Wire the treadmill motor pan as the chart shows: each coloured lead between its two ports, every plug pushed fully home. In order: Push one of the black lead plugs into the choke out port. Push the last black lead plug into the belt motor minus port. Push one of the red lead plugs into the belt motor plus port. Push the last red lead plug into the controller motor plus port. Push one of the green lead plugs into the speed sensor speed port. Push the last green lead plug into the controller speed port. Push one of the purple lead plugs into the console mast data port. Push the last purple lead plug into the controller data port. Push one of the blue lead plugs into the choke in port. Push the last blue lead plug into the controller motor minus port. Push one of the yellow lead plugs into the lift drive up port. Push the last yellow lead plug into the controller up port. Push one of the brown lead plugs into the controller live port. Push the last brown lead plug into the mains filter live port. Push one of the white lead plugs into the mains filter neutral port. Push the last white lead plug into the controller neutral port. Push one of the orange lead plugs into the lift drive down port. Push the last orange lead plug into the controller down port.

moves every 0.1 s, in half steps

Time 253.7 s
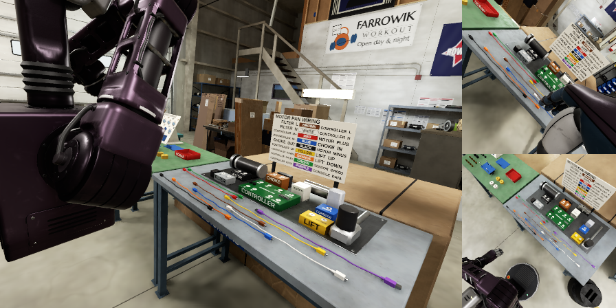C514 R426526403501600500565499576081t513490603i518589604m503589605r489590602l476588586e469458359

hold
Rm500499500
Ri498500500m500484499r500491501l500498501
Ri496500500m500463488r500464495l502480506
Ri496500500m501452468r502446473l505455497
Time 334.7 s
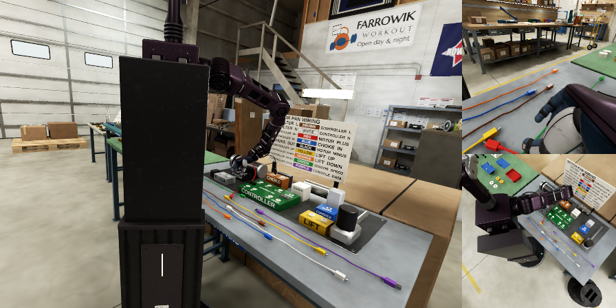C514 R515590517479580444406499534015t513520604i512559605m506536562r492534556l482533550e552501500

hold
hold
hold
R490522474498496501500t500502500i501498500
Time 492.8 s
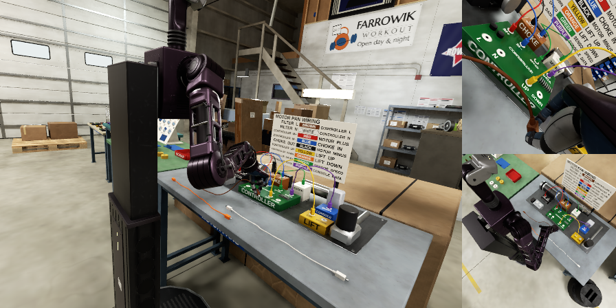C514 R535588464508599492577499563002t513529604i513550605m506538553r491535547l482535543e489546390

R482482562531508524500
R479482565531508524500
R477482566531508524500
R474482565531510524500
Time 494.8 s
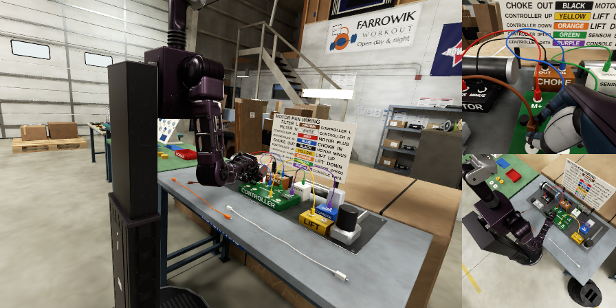C514 R532594514472578557590500544002t513529604i513550605m506538553r491535547l482535543e490557421

hold
R498500501
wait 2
R496504501501500497500
R494508502503500495500
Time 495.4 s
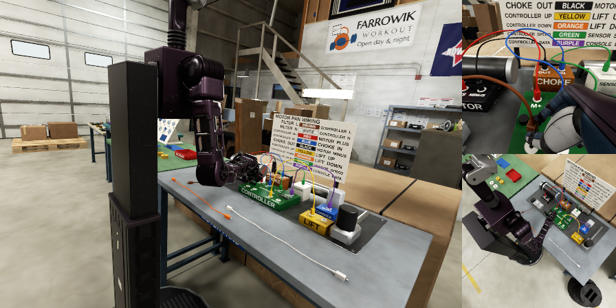C514 R532594514473578557590499544002t513529604i513550605m506538553r491535547l482535543e490557421

R492510500504500492500
R492510500504500492500
R492512500
R494512502
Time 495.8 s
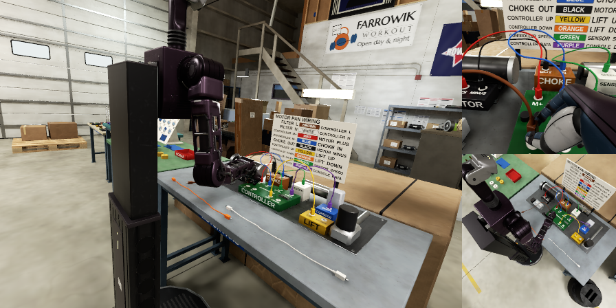C514 R531596514476577559589494544002t513529604i513550605m506538553r491535547l482535543e488557420

R497512503
R499510503
R499508503
R499508503
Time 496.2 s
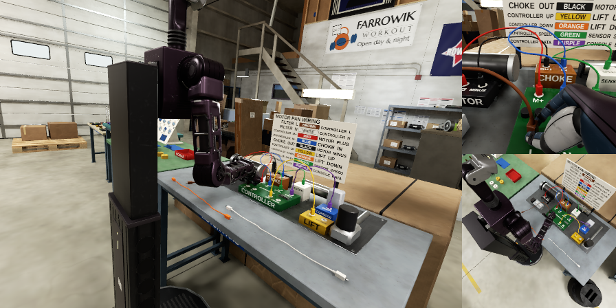C514 R531598514476577559589494544002t513529604i513550605m506538553r491535547l482535543e487557420

hold
hold
hold
hold
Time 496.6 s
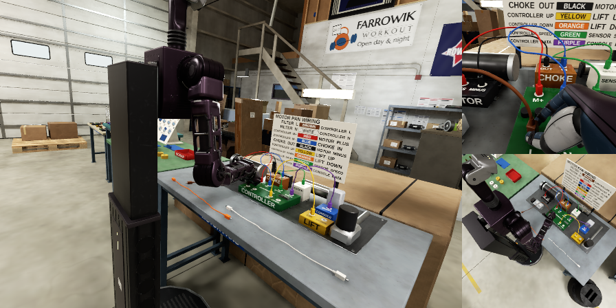C514 R531599514476577559589494544002t513529604i513550605m506538553r491535547l482535543e488557420

R497508499t501515494i503485494r500501500
R497510499t502521491i504479490
R497514499t502522491i504478490
R498514501l500501500
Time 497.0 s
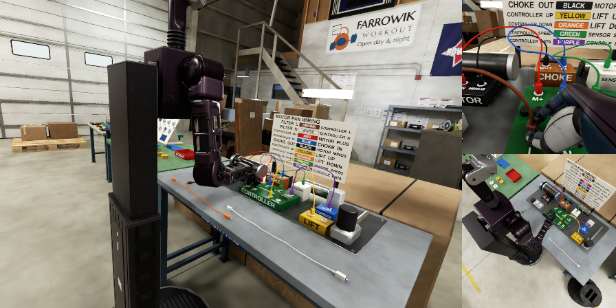C514 R531599514476577559589493544001t513530604i514549605m506538553r491536547l482535543e488557420

R498516501
R496518501
R496520501
R496520501
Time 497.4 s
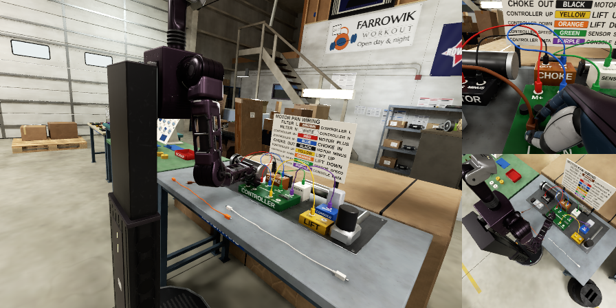C514 R531601514476577559589493544001t514530604i514550605m506538553r491536547l482535543e488557421

hold
hold
hold
R496510501494500506500t500516494i502483493
R497504499493500511500t500506498i501494498
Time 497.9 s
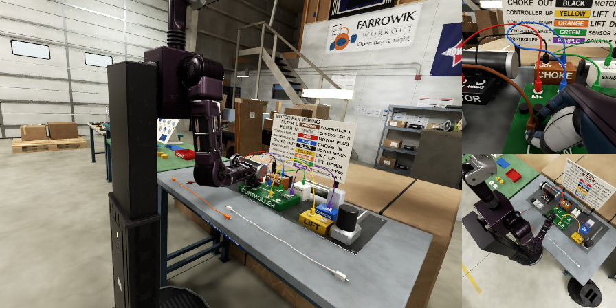C514 R531601514476577559590495544001t514530604i514550605m506538553r491536547l482535543e488557421

R501496489t500499500i500501500
R507482477t500496500i500503500
R511458455498498501500t500494500i500504500
R509436441498494501500t499491500i499506499m500499504r500498502l501498502
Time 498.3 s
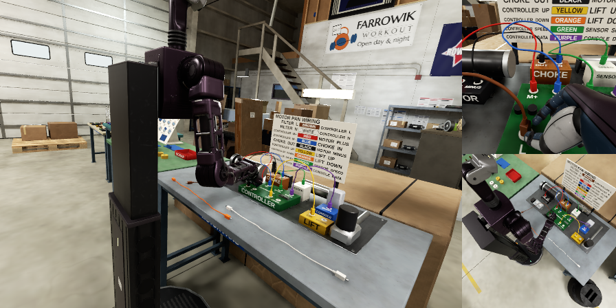C514 R533597510473578557590499545006t514527604i514553605m506538553r491536547l482535543e490556416

R495428445500482500500i499505500m500499506r500499502l500499502
R477434461501470502500m500499506r500498506l500499504
R461452476501462502500t499498500m499500505l500499502
R453470485501460502500m499500504r500500503l501498503
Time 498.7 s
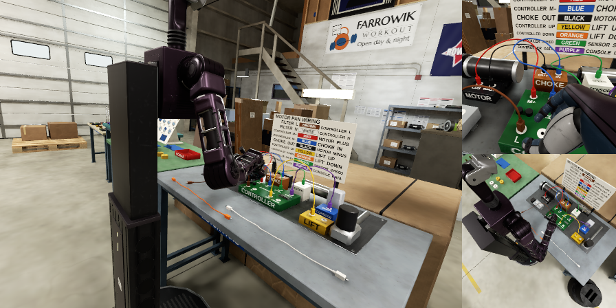C514 R529584500463578551581499559015t513521604i513559605m506536559r491534552l481534546e499550402

R451486490500460500500m500500502r500500502l501499503
R450496495500460500500m500500502r500500502
R452502500501460502500
R455506504501460502500l500500501
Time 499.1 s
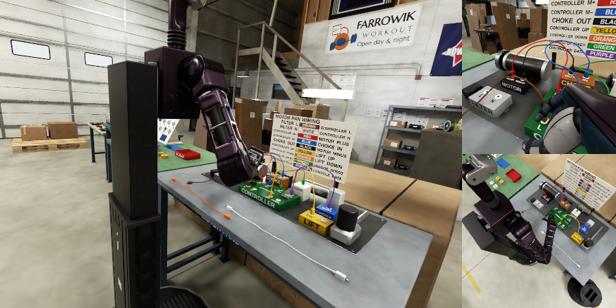C514 R519583498451577539562499579015t513520604i513559605m505536562r491534555l482533549e508545398

R459508511500460500500r500500501
R461508516500460500500
R463508522500460500500
R468508525501460502500
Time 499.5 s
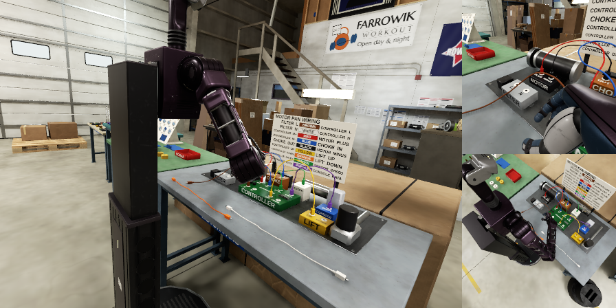C514 R511584500442577525538499593015t513520604i513559605m505536563r491534556l482533550e516543403

R470508526500460500500
R473506527500462500500
R473506527500462500500
R475506527500462500500
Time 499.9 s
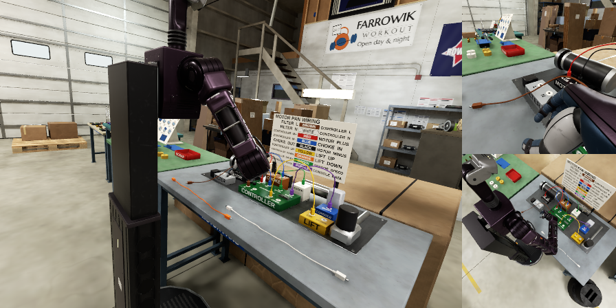C514 R505586505437577508511499599015t513520604i513559605m505536563r491534556l482533550e521544414

R477508528500462500500
R478508530500460500500
R478508530500460500500
R478506530500462500500
